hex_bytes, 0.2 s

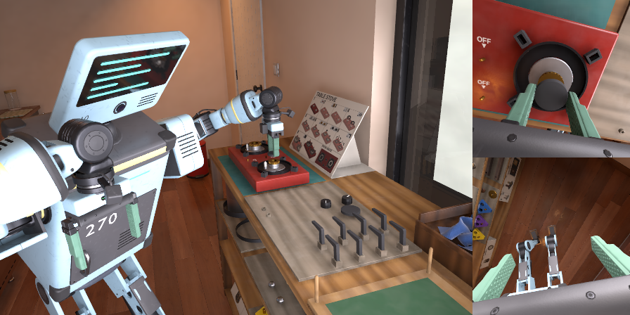R -269 370 600, 0 100 0, -60 0 -80, 110. L 107 458 1333, 0 100 0, 25 0 -97, 44. Base. Camera 1479, -3 33 94, 100 8 0

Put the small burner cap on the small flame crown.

8008008008008008000007FB7FC82D800800800AFF800800800
